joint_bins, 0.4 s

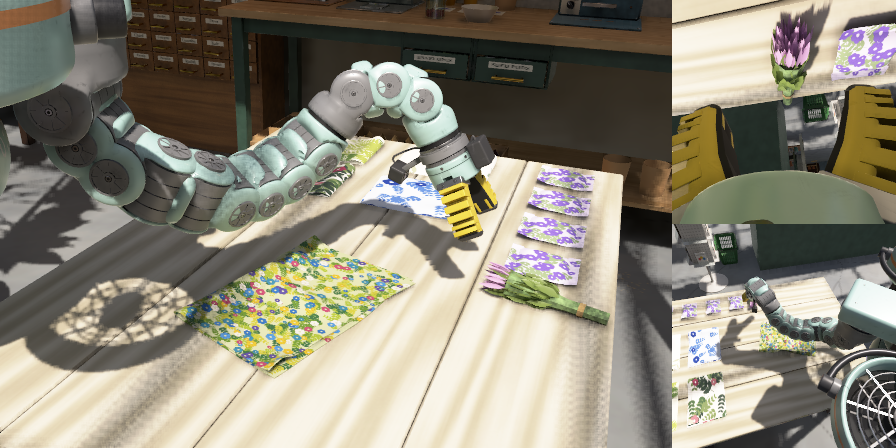R joints 23 20 -22 19 -52 -38 26, 745 -102 116, 37 -38 -85, 72 69 1, 69. Torso joints 468. Camera 233 -797 513, 35 83 -44, 92 -39 2

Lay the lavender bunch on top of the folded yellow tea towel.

137 129 132 122 146 135 140 194 128
